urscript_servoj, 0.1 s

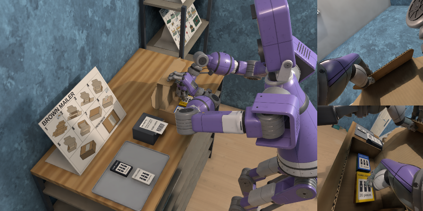R joints 56 38 -27 100 68 -77 -34, 502 -157 860, 1 0 -100, 44 90 0, 0, tips 15 55 119, 22 46 124, 6 50 124, -13 50 122. L joints 99 9 -114 102 -46 -108 105, 547 -64 1047, 98 0 -17, -17 0 -98, 0, tips 16 -40 124, 21 -51 126, 7 -52 124, -12 -52 121. Torso joints 430. Base. Camera 67 1130 2067, 30 -66 -68, -91 -41 0
servoj([0.9695, 0.6578, -0.4728, 1.7372, 1.1838, -1.3401, -0.5995]) # right
rq_move(255) # right
set_thumb([0.015, 0.055, 0.119]) # right
set_index([0.022, 0.046, 0.124]) # right
set_middle([0.006, 0.050, 0.124]) # right
set_ring([-0.013, 0.050, 0.122]) # right
servoj([1.7330, 0.1590, -1.9846, 1.7772, -0.7951, -1.8915, 1.8314]) # left
rq_move(255) # left
set_thumb([0.016, -0.040, 0.124]) # left
set_index([0.021, -0.051, 0.126]) # left
set_middle([0.007, -0.052, 0.124]) # left
set_ring([-0.012, -0.052, 0.121]) # left
set_torso([0.430])
set_base([0.000, 0.000, 0.0000])

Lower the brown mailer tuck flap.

servoj([0.9668, 0.6551, -0.4775, 1.7278, 1.1834, -1.3405, -0.6043]) # right
set_thumb([0.021, 0.082, 0.101]) # right
set_index([0.019, 0.026, 0.113]) # right
set_middle([0.005, 0.038, 0.119]) # right
set_ring([-0.013, 0.051, 0.122]) # right
servoj([1.7183, 0.1576, -1.9861, 1.7592, -0.8041, -1.8808, 1.8339]) # left
set_thumb([0.023, -0.080, 0.100]) # left
set_index([0.018, -0.024, 0.111]) # left
set_middle([0.005, -0.042, 0.119]) # left
set_ring([-0.011, -0.046, 0.119]) # left
set_base([0.000, 0.000, -0.0001])
